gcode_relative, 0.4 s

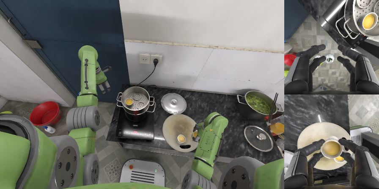R 360 -329 862, 1 -1 -100, -98 19 -1, 34, tips 19 -24 146, 18 25 146, -18 25 146, -18 -24 146. L 522 306 1061, -5 -6 -100, -69 -72 8, 31, tips 18 24 147, 18 -24 147, -18 -23 146, -18 24 147. Base. Camera 103 9 1667, 56 7 -83, 12 -99 0

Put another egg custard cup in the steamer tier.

T1 G91 G1 X34.9 Y16.2 Z39.0 A0.1 B0.3 C-2.5 S18.9
T2 G91 G1 X0.0 Y0.0 Z0.0 A0.0 B0.0 C0.0 S31.4
